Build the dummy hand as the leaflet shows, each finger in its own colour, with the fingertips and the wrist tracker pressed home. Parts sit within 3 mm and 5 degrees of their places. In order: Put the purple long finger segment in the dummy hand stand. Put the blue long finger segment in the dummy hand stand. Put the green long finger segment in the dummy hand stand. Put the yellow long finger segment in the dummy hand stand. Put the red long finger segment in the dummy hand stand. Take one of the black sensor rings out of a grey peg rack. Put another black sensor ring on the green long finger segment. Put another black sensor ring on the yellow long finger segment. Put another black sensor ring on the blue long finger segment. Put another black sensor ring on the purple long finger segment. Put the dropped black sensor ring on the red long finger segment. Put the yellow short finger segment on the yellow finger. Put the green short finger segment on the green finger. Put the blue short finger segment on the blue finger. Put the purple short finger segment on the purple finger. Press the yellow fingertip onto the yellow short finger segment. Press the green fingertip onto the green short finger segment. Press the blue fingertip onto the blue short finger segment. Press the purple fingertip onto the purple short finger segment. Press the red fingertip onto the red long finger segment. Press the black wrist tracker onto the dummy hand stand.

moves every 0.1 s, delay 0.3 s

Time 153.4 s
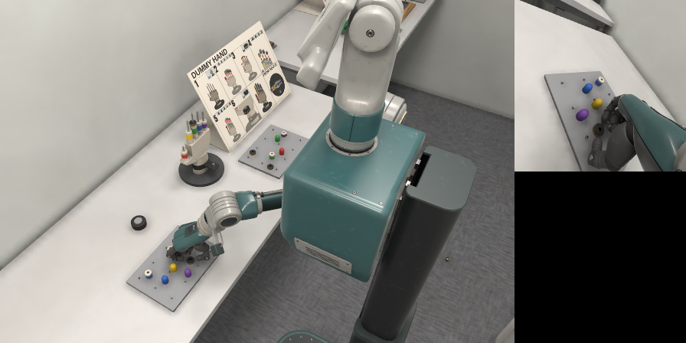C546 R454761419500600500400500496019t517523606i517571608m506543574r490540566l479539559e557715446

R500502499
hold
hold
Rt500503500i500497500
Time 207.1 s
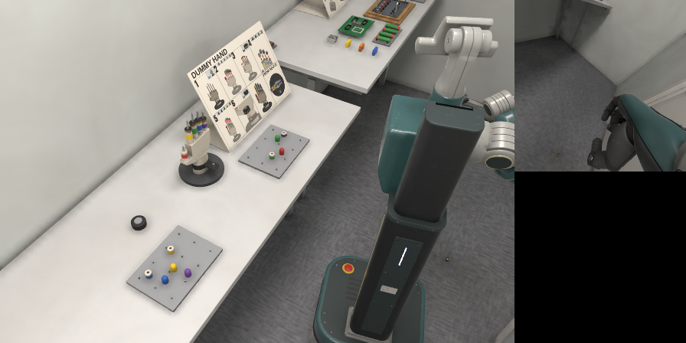C546 R695760550500600500548500588020t517522607i517571608m507544574r490540566l479539559e716751463

R499521499e500521498
R499520499e500521499
R499520499e501521499
R499520500e500521499
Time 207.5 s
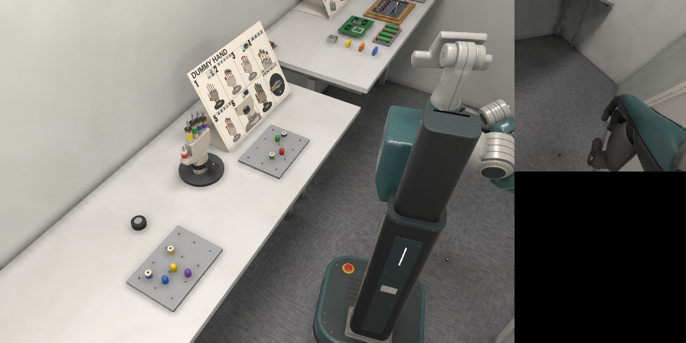C546 R695769550500600500548500588020t517522607i517571608m507544574r490540566l479539559e716760463

R499521500e500520499
R499520500e500520499
R499519499e501520499
R499518499e501520500
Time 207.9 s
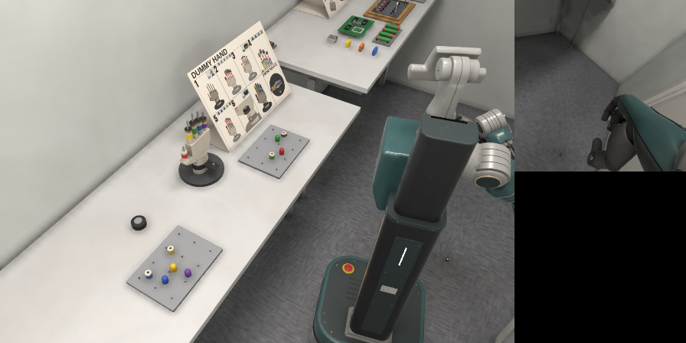C546 R696777550500600500548500588020t517522607i517571608m507544574r490540566l479539559e716769463

R499515500e501520502
R499512500e501516502
R499508500e501511500
R499505499
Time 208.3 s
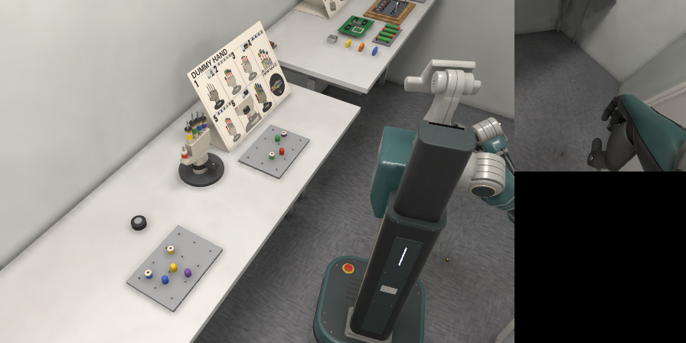C546 R695786550500600500548500588020t517522607i517571608m507544574r490540566l479539559e716777463

hold
hold
R499500500
hold
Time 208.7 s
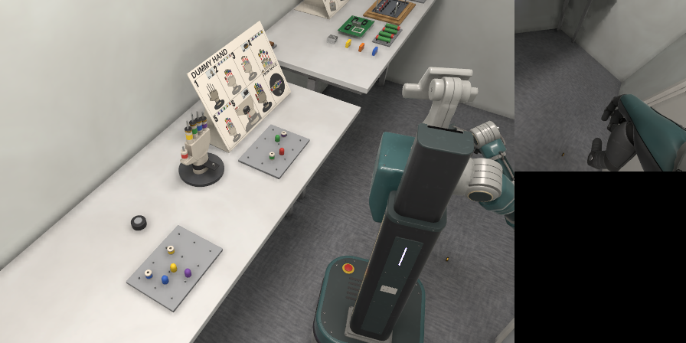C546 R695789550500600500548500588020t517522607i517571608m507544574r490540566l479539559e716782464

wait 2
R499502500e501503499
R499506500e501507499
R499510499e500511499
R499513499e500514499
R499516500e500517499
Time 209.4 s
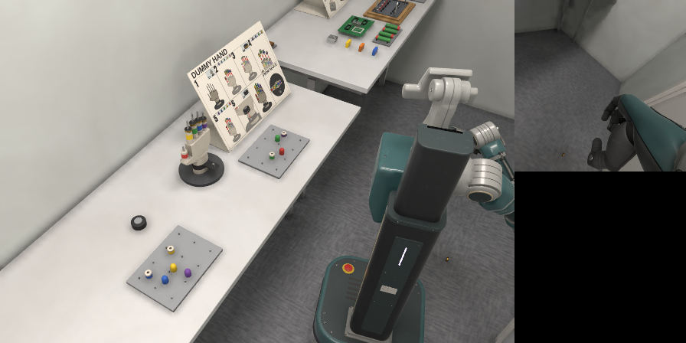C546 R695790550500600500548500588020t517522607i517571608m507544574r490540566l479539559e716783464

R499519500e500519498
R499522500e500520497
R499525499e500521496
R500523499e500522497
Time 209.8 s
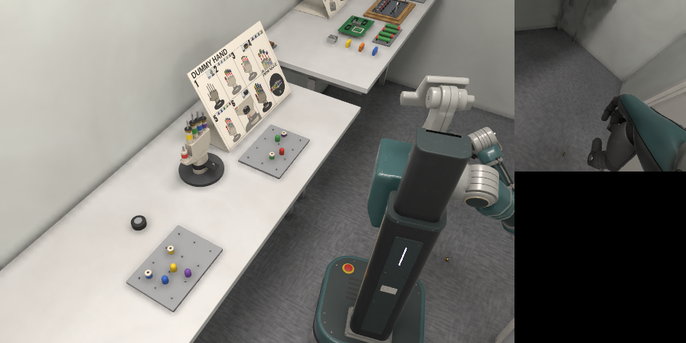C546 R695796550500600500548500588020t517522607i517571608m507544574r490540566l479539559e716788464

R499521500e500522498
R499520500e500520499
R499520500e500520498
R499519499e500520499
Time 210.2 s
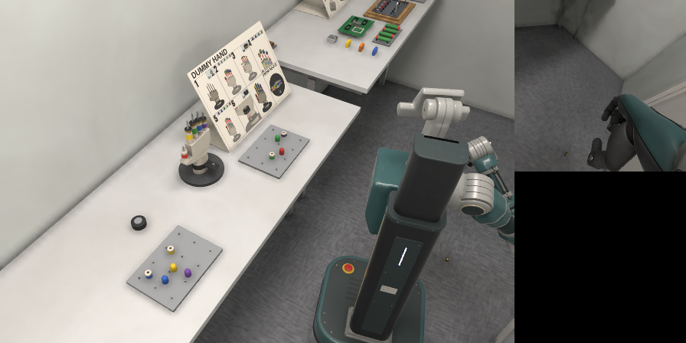C546 R696807550500600500548500588020t517522607i517571608m507544574r490540566l479539559e716798463

R499519500e500520499
R499519500e501519499
R499519500e501519499
R500520499e500520498
